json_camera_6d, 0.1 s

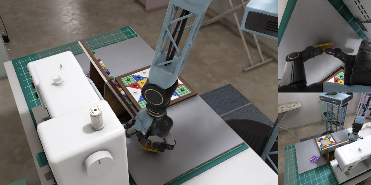R 42 181 988, -6 70 71, -89 -35 28, 6, tips 0 -17 158, 30 116 165, 0 12 161, -30 110 168. Camera 863, -2 -72 -69
{"arm": {"position": [0.042, 0.181, 0.988], "rotation": [-0.444, 0.622, -0.645, -0.894, -0.352, 0.276], "gripper": 0.006, "thumb": [0.000, -0.017, 0.158], "index": [0.030, 0.116, 0.165], "middle": [0.000, 0.012, 0.161], "ring": [-0.030, 0.110, 0.168]}}

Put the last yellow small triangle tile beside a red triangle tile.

{"arm": {"position": [0.063, 0.159, 0.980], "rotation": [-0.444, 0.622, -0.645, -0.894, -0.352, 0.276], "gripper": 0.000, "thumb": [0.000, -0.014, 0.157], "index": [0.030, 0.117, 0.164], "middle": [0.000, 0.009, 0.158], "ring": [-0.030, 0.108, 0.169]}}
